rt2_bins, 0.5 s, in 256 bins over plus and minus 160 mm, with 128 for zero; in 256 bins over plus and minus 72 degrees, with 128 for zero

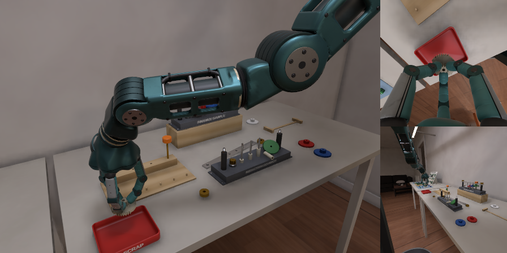R 306 495 900, 0 0 -100, -85 -53 0, 10, tips 0 -13 152, 12 7 152, -11 7 152. Base. Camera -151 546 1257, 83 -39 -40, -44 -90 -3

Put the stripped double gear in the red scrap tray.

0 128 128 92 128 128 128 255 128 128 128 128 128 127 128 128 128 128 128 128
